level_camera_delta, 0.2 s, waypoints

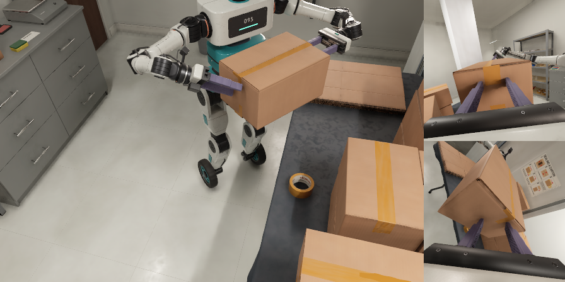R 35 745 972, 90 44 5, 39 -72 -57, 63. L 325 742 1174, -82 0 -57, -57 0 82, 64. Base. Camera 1248, -4 71 70, 100 6 0

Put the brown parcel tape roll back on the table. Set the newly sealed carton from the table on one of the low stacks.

R514499511501496499501 L488501495500499500499 B499501493
